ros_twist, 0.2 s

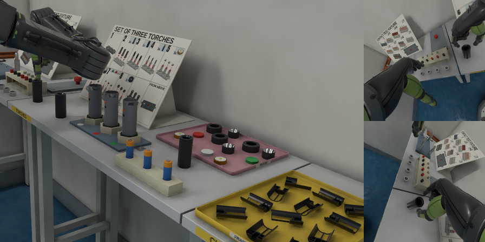R 471 31 98, 0 1 -100, 64 77 0, 28, tips 15 17 124, 15 76 126, 7 44 74, -10 40 66, -21 39 59. L 390 217 181, 0 -1 -100, -100 0 0, 96, tips 15 12 123, 21 -106 124, 4 -106 125, -13 -107 122, -28 -104 102. Base. Camera -569 -1053 422, 85 43 -31, 47 -88 7

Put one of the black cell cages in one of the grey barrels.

right_twist: {linear: {x: 0.001, y: 0.001, z: -0.047}, angular: {x: 0.00, y: 0.00, z: 0.00}}
right_gripper: {position: 0.028}
right_thumb: {thumb_x: 0.000, thumb_y: 0.000, thumb_z: 0.000}
right_index: {index_x: 0.000, index_y: 0.000, index_z: 0.000}
right_middle: {middle_x: 0.000, middle_y: 0.000, middle_z: 0.000}
right_ring: {ring_x: 0.000, ring_y: 0.000, ring_z: 0.000}
right_little: {little_x: 0.000, little_y: 0.000, little_z: 0.000}
left_twist: {linear: {x: 0.000, y: 0.000, z: 0.000}, angular: {x: 0.00, y: 0.00, z: 0.00}}
left_gripper: {position: 0.096}
left_thumb: {thumb_x: 0.000, thumb_y: 0.000, thumb_z: 0.000}
left_index: {index_x: 0.000, index_y: 0.000, index_z: 0.000}
left_middle: {middle_x: 0.000, middle_y: 0.000, middle_z: 0.000}
left_ring: {ring_x: 0.000, ring_y: 0.000, ring_z: 0.000}
left_little: {little_x: 0.000, little_y: 0.000, little_z: 0.000}
cmd_vel: {linear: {x: 0.000, y: 0.000}, angular: {z: 0.00}}
